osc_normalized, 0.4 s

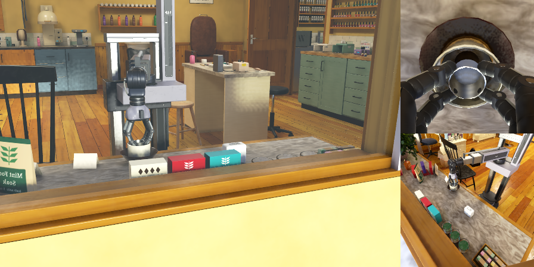R 690 -168 98, 0 0 -100, -12 99 0, 24, tips 19 -20 146, 18 20 146, -18 21 146, -18 -21 146. Camera 2178 -479 537, -90 35 -26, 36 93 0

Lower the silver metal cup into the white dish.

[0.000, 0.000, 0.000, 0.000, 0.000, 0.000, 0.62, 0.006, -0.059, 0.016, -0.025, 0.069, 0.019, -0.025, 0.076, 0.025, -0.025, -0.069, 0.019]
